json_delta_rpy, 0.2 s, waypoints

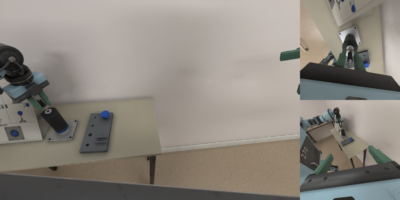R 365 -284 434, 24 88 -41, 97 -24 4, 110. L 433 452 192, -1 -1 -100, 92 -39 -1, 23. Base. Head 4 46. Camera 94 6 602, 69 5 -72, 7 -100 0

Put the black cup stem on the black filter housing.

{"right": {"position": {"x": -0.8, "y": 0.2, "z": 0.4}}, "left": {"position": {"x": -0.1, "y": -0.2, "z": -0.3}, "rotation": {"roll": 0.1, "pitch": 0.0, "yaw": 0.1}, "grip": 0.00}, "base": {"forward": 0.3, "left": -0.4, "turn_left": 0.0}, "head": {"pan": -0.2, "tilt": -0.2}}
